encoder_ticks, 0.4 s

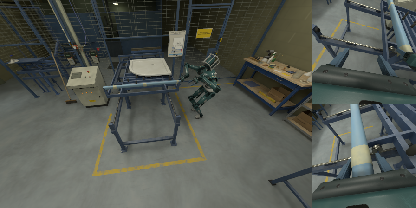R joints 110 13 -108 97 -128 73 96, 586 3 990, 82 0 -58, -1 -100 -1, 67. L joints 109 72 -80 136 -115 80 65, 455 258 1084, 82 -1 -57, 0 -100 2, 85. Torso joints 303. Base. Camera 1170 1684 2012, -7 -74 -67, -99 12 -3
3303,2193,824,3149,590,2875,3141,67,3290,2871,1133,3592,737,2957,2790,85,303,0,0,2048

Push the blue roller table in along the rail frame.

3303,2194,824,3150,590,2876,3142,13,3291,2869,1133,3592,737,2959,2791,85,303,0,0,2048
